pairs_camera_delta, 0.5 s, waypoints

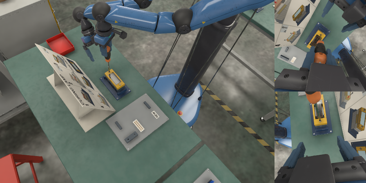R -207 -205 1093, 33 78 53, -76 55 -34, 92. L -148 -195 954, -5 49 87, 44 -77 46, 31. Base. Camera 1824, 5 -48 -88

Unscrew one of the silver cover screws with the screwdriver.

R: position x=-1 y=+0 z=+1 rotation rx=+0.0 ry=+0.1 rz=+0.0 | L: position x=+2 y=+4 z=+3 rotation rx=+2.1 ry=-15.0 rz=-26.6 grip=-30 | base forward=+0 left=-1 turn_left=+0.0
